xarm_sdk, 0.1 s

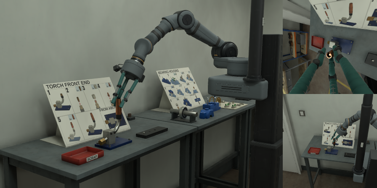R 445 456 1034, 9 55 -83, 78 -56 -28, 30. Base. Camera -574 1620 1306, 60 -79 -15, -80 -61 0
arm.set_servo_cartesian([445.0, 455.7, 1034.0, -161.1, -28.5, 45.2])
arm.set_gripper_position(202)
base.move(0.0, 0.0, 0.0)

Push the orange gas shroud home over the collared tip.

arm.set_servo_cartesian([444.7, 455.1, 1037.0, -161.5, -28.5, 45.3])
arm.set_gripper_position(0)
base.move(0.0, -0.1, 0.0)
